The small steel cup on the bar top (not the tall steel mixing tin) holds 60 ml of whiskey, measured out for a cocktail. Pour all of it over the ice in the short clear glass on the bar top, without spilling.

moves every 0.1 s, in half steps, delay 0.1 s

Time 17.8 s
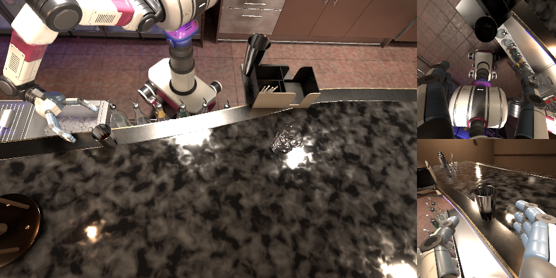C566 R402667334586525455453500412105t500438645i523561647m500561647r477561647e406598382 L538595428500600500432499427126t500576645i523426647m500426647r477426647e554576496

hold
R500500500
R502502498
R506502497t500502501i500498500m500498500r500498500
R511506495t500505501i500499500m500499500r500499500
R515508492t500503500i500498500m500498500r500498500
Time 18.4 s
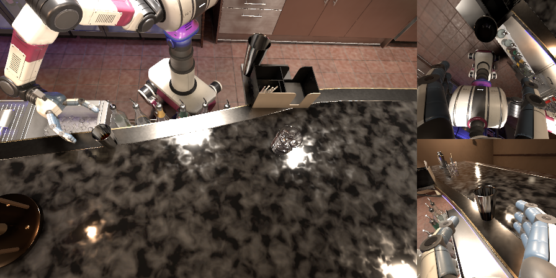C566 R403667333585525455453500412105t500438645i523560647m500560647r477560647e406598382 L538595428500600500432499427126t500576645i523426647m500426647r477426647e554576496

R522510489t500502500i500499500m500499500r500499500
R526512487t500506500i500497500m500497500r500497500
R528514486t500502500i500496500m500496500r500496500
R530512486t500499500i500499500m500499500r500499500e522504485
R532512484t500504500i500497500m500497500r500497500e526504483
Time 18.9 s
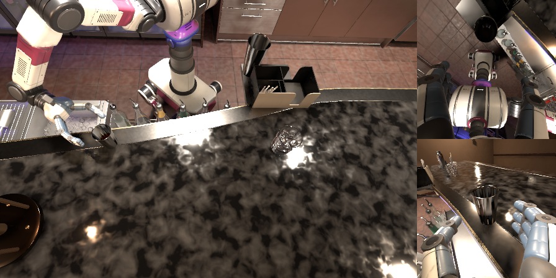C566 R409670330586525455453500412096t500444645i523557647m500557647r477557647e408598381 L538595428500600500432499427126t500576645i523426647m500426647r477426647e554576496

R535512482t500502500i500496500m500496500r500496500
R533514482
R528514486t500502500i500496500m500496500r500496500
R524512487i500496500m500496500r500496500
R520508489t500503500i500496500m500496500r500496500
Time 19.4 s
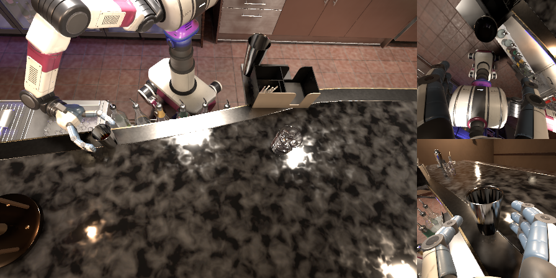C566 R417674326586525455453500412090t500445645i523553647m500553647r477553647e412599378 L538595428500600500432499427126t500576645i523426647m500426647r477426647e554576496

R513504494
R506502497t500501500i500499500m500499500r500499500
Rt500505500i500497500m500497500r500497500
Rt500502500i500499500m500499500r500499500
Rt500503500i500498500m500498500r500498500
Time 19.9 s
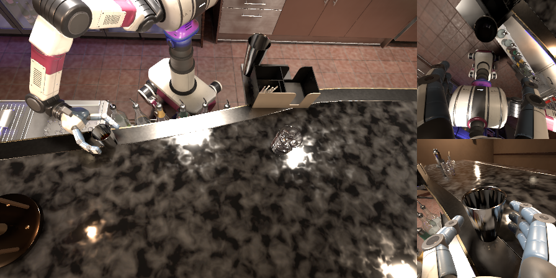C566 R421675324585525455453500412084t500448645i523549647m500549647r477549647e413599378 L538595428500600500432499427126t500576645i523426647m500426647r477426647e554576496

Rt500508500i500495500m500495500r500495500
Rt500506500i500493500m500493500r500493500
Rt500510500i500488500m500488500r500488500
Rt500508500i500488500m500488500r500488500
Rt500507500i500488500m500488500r500488500
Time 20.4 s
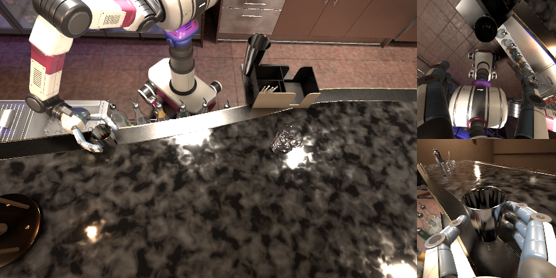C566 R421675324585525455453500412064t500457645i523539647m500539647r477539647e413599378 L538595428500600500432499427126t500576645i523426647m500426647r477426647e554576496

Rt500511500i500488500m500488500r500488500
Rt500512500i500500499m500495500r500495500
Rt500501500i500499500m500499500
Rt500506498i500496499m500497499r500497499
Rt500511497i500490498m500492498r500493498
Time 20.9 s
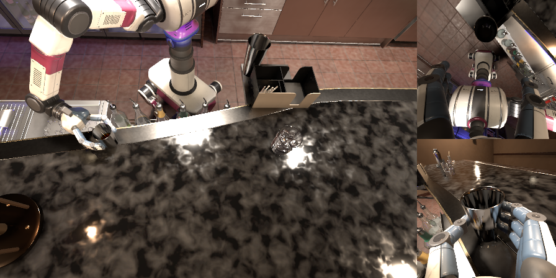C566 R421675324585525455453500412051t500463646i523532647m500531647r477530647e413599378 L538595428500600500432499427126t500576645i523426647m500426647r477426647e554576496

Rt500516496i500490498m500490498r500491498
Rm500491498r500492498
Rt500516496i500490498m500491498r500492498
hold
hold
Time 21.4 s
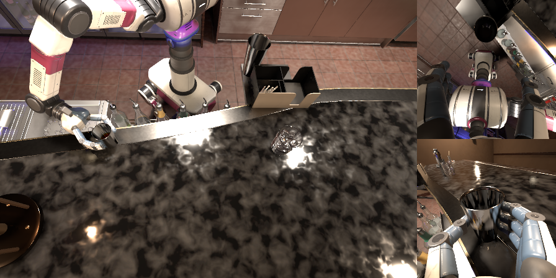C566 R421675324585525455453500412048t500464645i523530646m500530647r477529646e413599378 L538595428500600500432499427126t500576645i523426647m500426647r477426647e554576496

hold
hold
R500498500
R500496500
R502490500
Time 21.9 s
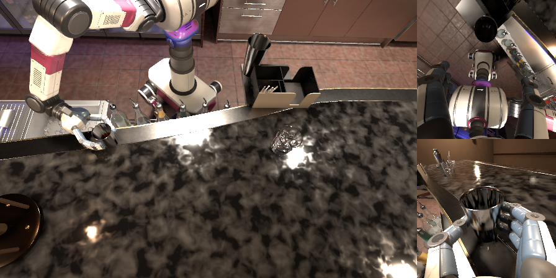C566 R421675324585525455453500412048t500464645i523530646m500530647r477529646e413599378 L538595428500600500432499427126t500576645i523426647m500426647r477426647e554576496

R502486500
R502482500
R504478501
R510474499
R517472496
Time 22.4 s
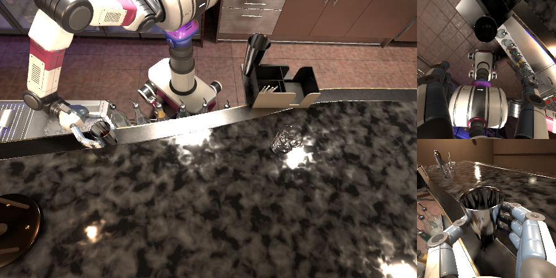C566 R421671324585525455453500412048t500464645i523530646m500530647r477529646e414596379 L538595428500600500432499427126t500576645i523426647m500426647r477426647e554576496

R523470493500498500500e527482506
R529470492
R540470489500498500500
R548470486500496500500
R556472485500496500500
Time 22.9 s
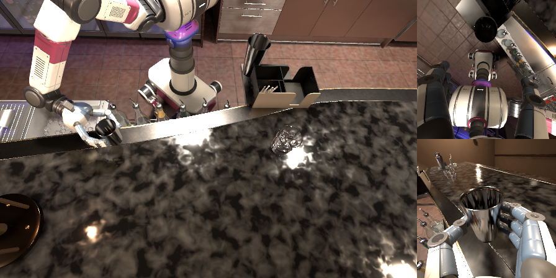C566 R430663322586525456454500411048t500464645i523530646m500530647r477529646e421591382 L538595428500600500432499427126t500576645i523426647m500426647r477426647e554576496

R563474482500496500500
R565478484500494500500e538484505
R564480488500492500500e538488503
R570482489500492500500e538490505
R577482486500492500500e539490507
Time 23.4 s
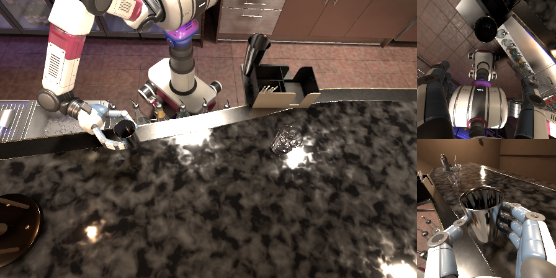C566 R447657318588526461460500408048t500464645i523530646m500530647r477529646e431586384 L538595428500600500432499427126t500576645i523426647m500426647r477426647e554576496

R581482483500492500500e540492505
R585486481500492500500e540496501
R586492479500492500500e539502497
R586494479500490500500e539506495
R590492478498490500500e539508495
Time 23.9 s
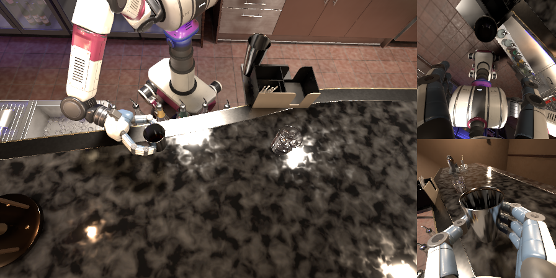C566 R470653313591526468467500405048t500464645i523530646m500530647r477529646e441585384 L538595428500600500432499427126t500576645i523426647m500426647r477426647e554576496

R596492479498490500500e543510494
R598494479500490500500e543514492
R600498479500490500500e543518492
R597498481500490498500e544520490
R597496481500490498500e544522490
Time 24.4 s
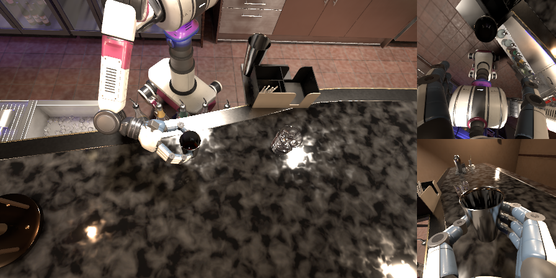C566 R496652307594526478477500403048t500464645i523530646m500530647r477529646e453588382 L538595428500600500432499427126t500576645i523426647m500426647r477426647e554576496

R595498480500490500500e542526489
R596502479498492500500e542532487
R596502479498492500500e542534487
R593502480498492500500e542536487
R593500482496492501500e544538490
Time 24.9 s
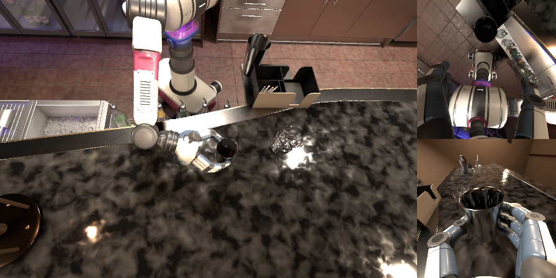C566 R522652302596525487487500401048t500464645i523530646m500530647r477529646e465596379 L538595428500600500432499427126t500576645i523426647m500426647r477426647e554576496

R595498484494492501500
R591500486492494501500
R584502487488494502500
R582502491486494502500
R584502493486494502500
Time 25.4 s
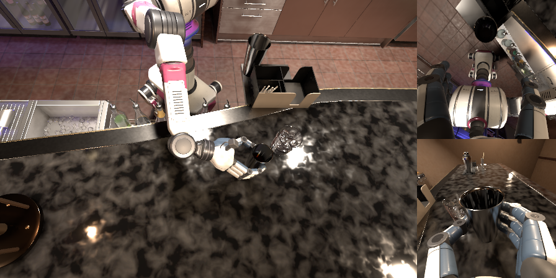C566 R547653298596527493495492400048t500464645i523530646m500530647r477529646e475607376 L538595428500600500432499427126t500576645i523426647m500426647r477426647e554576496

R577502494484496502500
R570502493481498504500
R559500496481498504500e530536502
R553500499484498502500e527534506
R544500500486500502500
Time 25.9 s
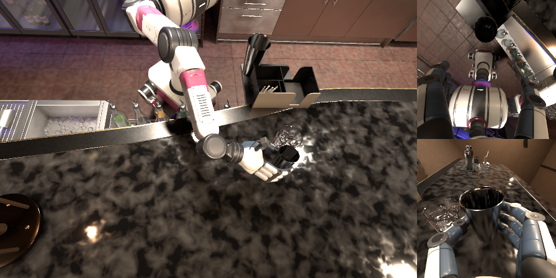C566 R566653298596529493499477403048t500464645i523530646m500530646r477529646e484619375 L538595428500600500432499427126t500576645i523426647m500426647r477426647e554576496

R534500501486500502500
R526498501488500500500
R518498502492500501500
R512500502494500501500
R508500501
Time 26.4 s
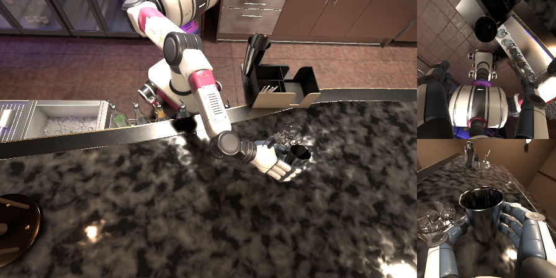C566 R574653298595529490500467406048t500464645i523530646m500530646r477529646e488624376 L538595428500600500432499427126t500576645i523426647m500426647r477426647e554576496

R504500501498502500500
hold
hold
hold
R500500502498500500500
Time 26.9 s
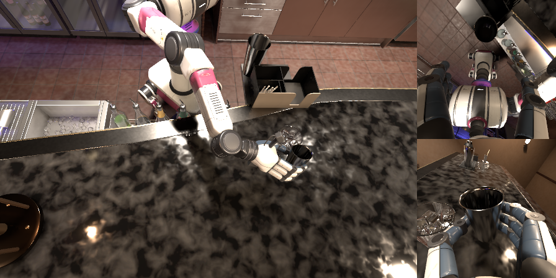C566 R575654298595529489499466406048t500464645i523530646m500530646r477529646e488623376 L538595428500600500432499427126t500576645i523426647m500426647r477426647e554576496

R502498502494498501500
R501498504490498503500
R499500504485500504500
R501498508481500504500
R501494510477500503500
